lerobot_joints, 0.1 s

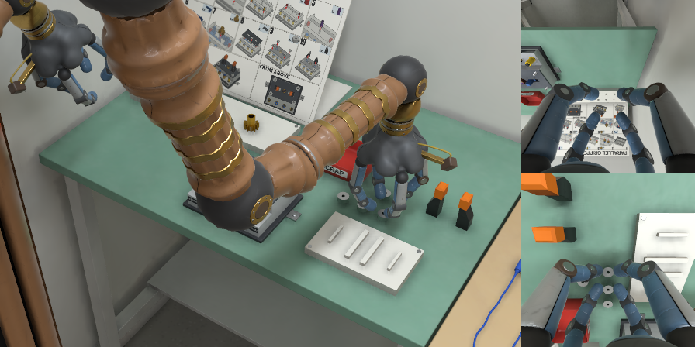R joints -7 15 7 78 -2 -93 -144, 651 -230 48, 0 0 -100, -80 59 0, 34, tips 0 -27 179, 26 0 179, 0 27 179, -26 0 179. L joints 9 -37 3 144 3 -79 -48, 380 303 221, 46 7 -88, -72 61 -33, 50, tips 0 35 179, 35 0 179, 0 -35 179, -34 0 179. Torso joints 645. Base. Camera -348 -800 1102, 56 50 -66, 67 -74 0
{"right_j1.pos": -6.9, "right_j2.pos": 15.0, "right_j3.pos": 7.4, "right_j4.pos": 78.2, "right_j5.pos": -2.1, "right_j6.pos": -93.1, "right_j7.pos": -144.0, "right_grip.pos": 17, "right_thumb_x.pos": 0.0, "right_thumb_y.pos": -26.7, "right_thumb_z.pos": 178.6, "right_index_x.pos": 26.2, "right_index_y.pos": 0.0, "right_index_z.pos": 178.9, "right_middle_x.pos": 0.2, "right_middle_y.pos": 26.6, "right_middle_z.pos": 178.7, "right_ring_x.pos": -26.1, "right_ring_y.pos": 0.0, "right_ring_z.pos": 178.9, "left_j1.pos": 9.2, "left_j2.pos": -36.7, "left_j3.pos": 3.0, "left_j4.pos": 143.8, "left_j5.pos": 3.3, "left_j6.pos": -79.3, "left_j7.pos": -47.9, "left_grip.pos": 25, "left_thumb_x.pos": 0.0, "left_thumb_y.pos": 34.8, "left_thumb_z.pos": 179.2, "left_index_x.pos": 35.0, "left_index_y.pos": 0.0, "left_index_z.pos": 178.9, "left_middle_x.pos": 0.0, "left_middle_y.pos": -34.6, "left_middle_z.pos": 178.9, "left_ring_x.pos": -34.1, "left_ring_y.pos": 0.0, "left_ring_z.pos": 178.7, "t1.pos": 645.0, "forward.pos": 0.0, "left.pos": 0.0, "turn_left.pos": 0.0}

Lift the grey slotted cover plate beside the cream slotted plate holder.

{"right_j1.pos": -7.3, "right_j2.pos": 14.8, "right_j3.pos": 7.6, "right_j4.pos": 80.1, "right_j5.pos": -2.2, "right_j6.pos": -95.0, "right_j7.pos": -140.8, "right_grip.pos": 24, "right_thumb_x.pos": 0.0, "right_thumb_y.pos": -35.7, "right_thumb_z.pos": 178.6, "right_index_x.pos": 35.2, "right_index_y.pos": 0.0, "right_index_z.pos": 178.9, "right_middle_x.pos": 0.2, "right_middle_y.pos": 35.6, "right_middle_z.pos": 178.7, "right_ring_x.pos": -35.1, "right_ring_y.pos": 0.0, "right_ring_z.pos": 178.9, "left_j1.pos": 9.2, "left_j2.pos": -36.7, "left_j3.pos": 3.0, "left_j4.pos": 143.8, "left_j5.pos": 3.3, "left_j6.pos": -79.2, "left_j7.pos": -47.9, "left_grip.pos": 25, "left_thumb_x.pos": 0.0, "left_thumb_y.pos": 34.5, "left_thumb_z.pos": 178.3, "left_index_x.pos": 34.9, "left_index_y.pos": 0.0, "left_index_z.pos": 178.5, "left_middle_x.pos": 0.0, "left_middle_y.pos": -34.4, "left_middle_z.pos": 178.4, "left_ring_x.pos": -34.4, "left_ring_y.pos": 0.0, "left_ring_z.pos": 178.4, "t1.pos": 645.1, "forward.pos": -0.1, "left.pos": 0.0, "turn_left.pos": 0.0}
